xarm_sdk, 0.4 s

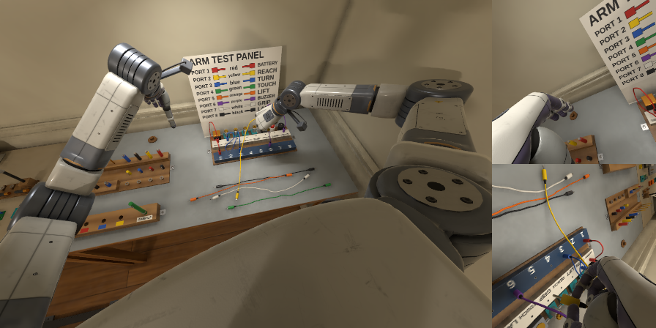R 555 -368 188, 44 -35 -83, 9 93 -34, 1, tips 17 34 106, 18 57 108, 6 45 63, -10 43 56, -22 42 51. L 625 -13 356, 0 0 -100, -100 0 0, 96, tips 15 12 123, 21 -106 124, 4 -106 125, -13 -107 122, -28 -104 102. Base. Camera 112 -32 740, 48 -25 -84, -46 -89 0
right.set_servo_cartesian([554.7, -367.8, 187.9, -157.4, 26.5, -175.2])
right.set_gripper_position(13)
right.move_thumb(16.8, 34.5, 106.0)
right.move_index(18.5, 56.8, 107.8)
right.move_middle(6.3, 45.2, 63.1)
right.move_ring(-9.8, 42.8, 56.3)
right.move_little(-21.8, 41.8, 51.3)
left.set_servo_cartesian([624.7, -13.1, 355.8, -180.0, 0.0, -90.0])
left.set_gripper_position(850)
left.move_thumb(15.1, 12.0, 123.1)
left.move_index(21.1, -105.6, 124.2)
left.move_middle(4.0, -106.2, 125.3)
left.move_ring(-12.5, -106.9, 121.5)
left.move_little(-28.1, -104.4, 102.2)
base.move(0.0, 0.0, 0.0)

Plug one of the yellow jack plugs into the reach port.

right.set_servo_cartesian([634.0, -332.5, 143.8, -167.7, 48.9, -188.1])
right.set_gripper_position(0)
right.move_thumb(18.1, 39.6, 103.8)
right.move_index(19.6, 51.2, 104.5)
right.move_middle(6.3, 45.1, 63.3)
right.move_ring(-9.9, 42.2, 56.7)
right.move_little(-21.4, 41.8, 51.3)
left.set_servo_cartesian([624.9, -13.1, 355.6, -180.0, 0.0, -90.0])
base.move(0.0, 0.1, 0.0)
